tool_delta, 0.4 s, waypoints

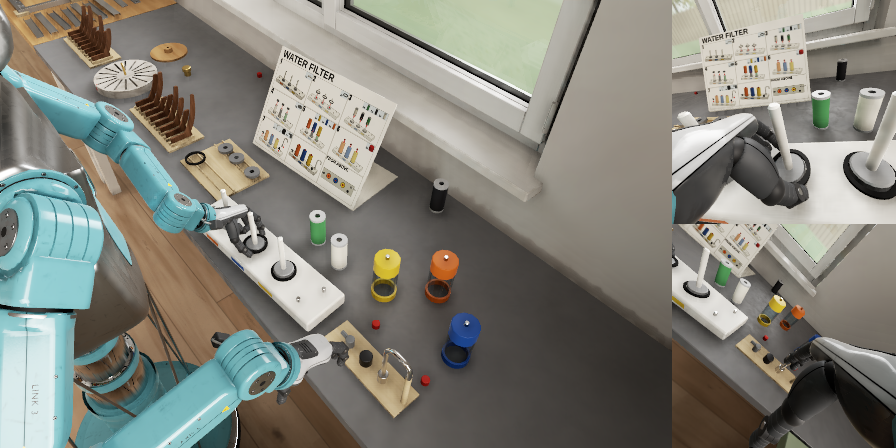R -44 793 387, 0 100 0, 77 0 64, 96, tips 15 -12 123, 21 106 124, 4 106 125. L -194 894 780, 47 86 -17, -35 0 -94, 37, tips 15 -10 125, 15 -80 125, 6 -45 64. Base. Camera 948, 0 73 68, 100 0 0

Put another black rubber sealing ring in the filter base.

R500500500 L498500503500500500485t500492500i501508499m500500500 B500500500
